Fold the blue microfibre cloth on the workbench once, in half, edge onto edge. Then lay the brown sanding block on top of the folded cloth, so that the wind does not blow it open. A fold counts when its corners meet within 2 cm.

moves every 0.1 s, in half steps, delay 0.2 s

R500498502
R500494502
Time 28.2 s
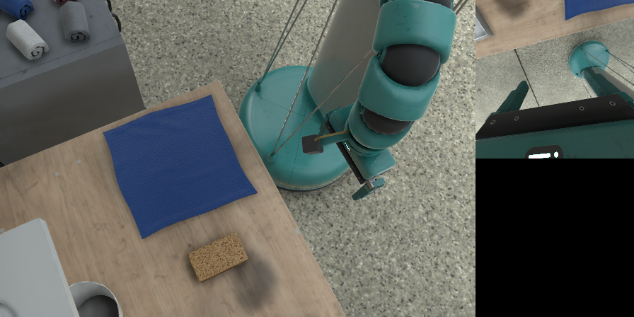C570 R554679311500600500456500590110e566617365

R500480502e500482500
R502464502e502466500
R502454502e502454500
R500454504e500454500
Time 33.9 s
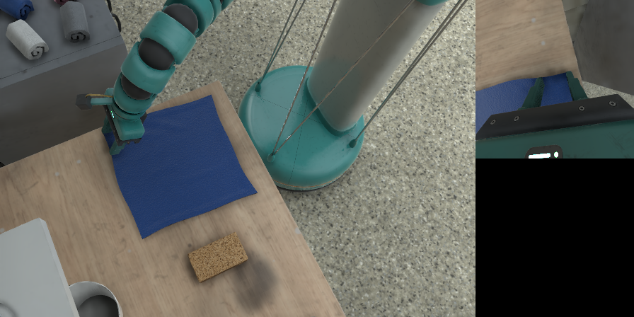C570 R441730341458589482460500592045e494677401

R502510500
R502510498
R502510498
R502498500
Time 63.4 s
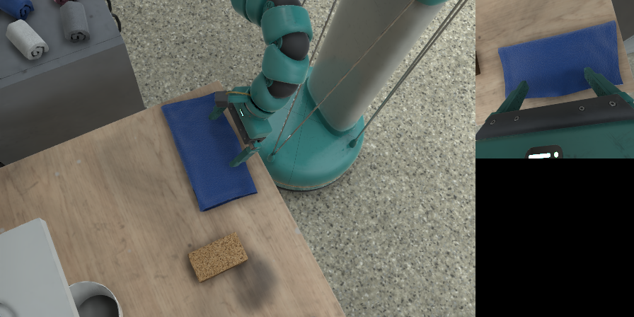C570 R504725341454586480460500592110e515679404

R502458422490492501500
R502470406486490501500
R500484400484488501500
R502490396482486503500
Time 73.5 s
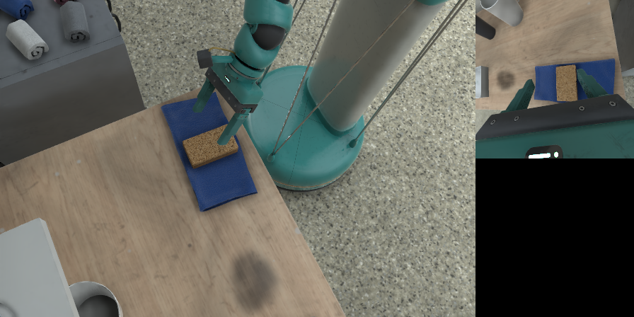C570 R496700338457577453446520582085e502672413

hold
hold
hold
hold
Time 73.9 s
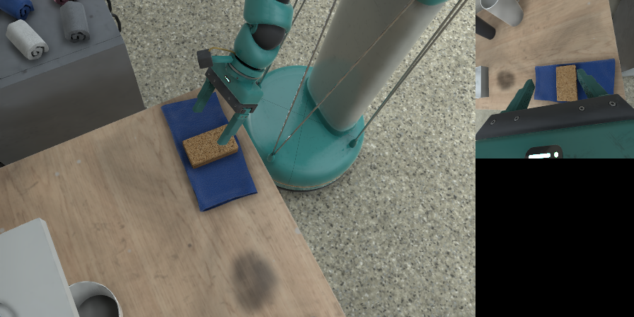C570 R496700338457577453446520582085e502672413

done
